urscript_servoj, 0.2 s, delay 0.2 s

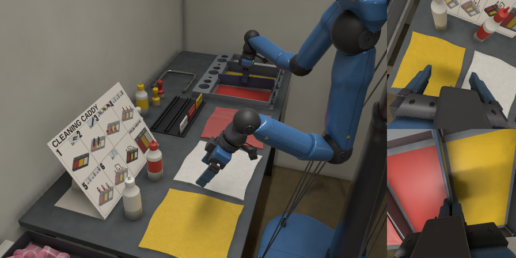R joints 38 20 80 3 -97 -38, 472 -510 872, 7 0 -100, 0 -100 0, 10. L joints 30 -11 132 11 -92 -18, 417 360 979, 50 7 -86, 14 -99 0, 94. Torso joints 740. Base. Camera 170 1178 1708, 27 -78 -56, -95 -33 0
servoj([0.6650, 0.3497, 1.3953, 0.0469, -1.6928, -0.6595]) # right
rq_move(228) # right
servoj([0.5170, -0.1906, 2.2992, 0.1847, -1.6109, -0.3177]) # left
rq_move(0) # left
set_torso([0.740])
set_base([0.000, 0.000, 0.0000])

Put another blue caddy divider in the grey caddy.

servoj([0.6727, 0.3311, 1.4063, 0.0630, -1.6598, -0.6668]) # right
rq_move(255) # right
set_base([0.000, 0.000, -0.0001])
